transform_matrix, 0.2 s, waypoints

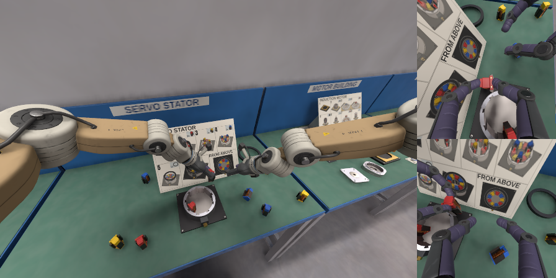R 506 -119 152, 57 33 -76, 50 -86 0, 37, tips 0 -27 146, 0 27 147. L 503 -17 139, 29 -49 -82, -86 -51 0, 17, tips 0 17 145, 0 -17 146. Base. Head -1 37. Camera 106 -2 612, 80 -2 -60, -2 -100 0
right matrix: 0.652 0.504 0.567 0.506 0.382 -0.864 0.329 -0.119 0.655 0.002 -0.755 0.152; gripper: 0.037; thumb: 0.000 -0.027 0.146; index: 0.000 0.027 0.147
left matrix: 0.419 -0.861 0.289 0.503 -0.710 -0.509 -0.487 -0.017 0.566 -0.001 -0.824 0.139; gripper: 0.017; thumb: 0.000 0.017 0.145; index: 0.000 -0.017 0.146
base: 0.000 0.000 0.000
head: -0.023 0.640

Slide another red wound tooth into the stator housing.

right matrix: 0.652 0.505 0.566 0.506 0.383 -0.863 0.329 -0.118 0.654 0.002 -0.756 0.151; gripper: 0.038
left matrix: 0.420 -0.861 0.288 0.504 -0.709 -0.509 -0.488 -0.017 0.566 0.000 -0.824 0.140; gripper: 0.002; thumb: 0.000 -0.014 0.128; index: 0.000 0.027 0.117
base: -0.012 -0.052 0.114
